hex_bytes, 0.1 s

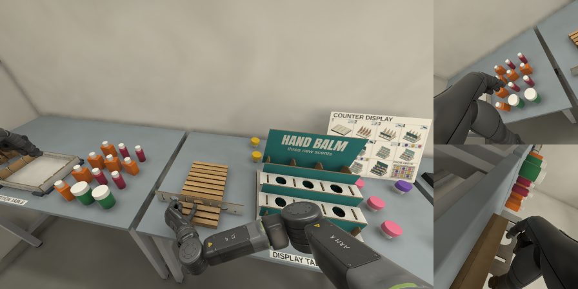R -128 592 364, 18 30 94, -98 0 19, 51, tips 15 2 124, 15 91 126, 6 44 74, -10 40 66, -21 39 59. L -448 275 255, 0 100 1, 6 0 -100, 96, tips 15 12 123, 21 -106 124, 4 -106 125, -13 -107 122, -28 -104 102. Base. Head -3 39. Camera 1490, 0 62 78, 100 0 0

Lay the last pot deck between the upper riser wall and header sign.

8047FA80E800800800789800800800800800800800800800800800800800800800800800800800800800000800800800800800800800800800800800800800800800800800800800800
